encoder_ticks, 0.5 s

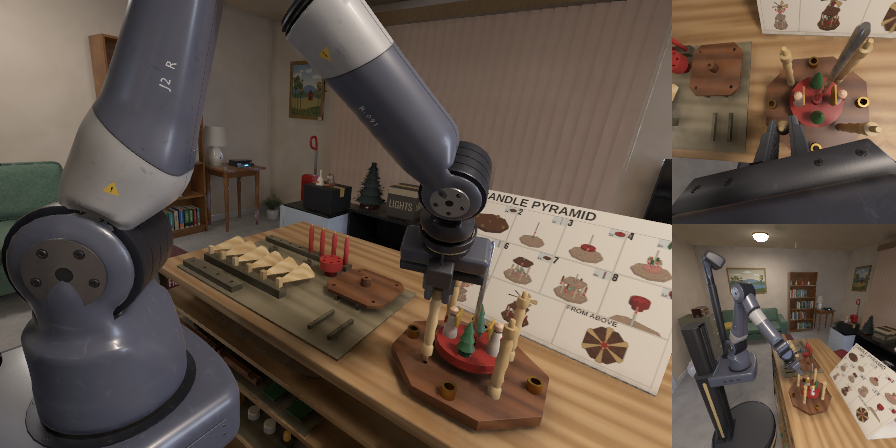R joints 44 28 105 43 40 -92, 433 -229 1038, 48 14 -87, 28 -96 0, 16. Torso joints 589. Base. Camera -52 -377 1287, 77 57 -30, 61 -79 7
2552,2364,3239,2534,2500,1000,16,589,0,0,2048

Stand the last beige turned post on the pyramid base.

2552,2370,3245,2544,2491,988,11,589,0,0,2048
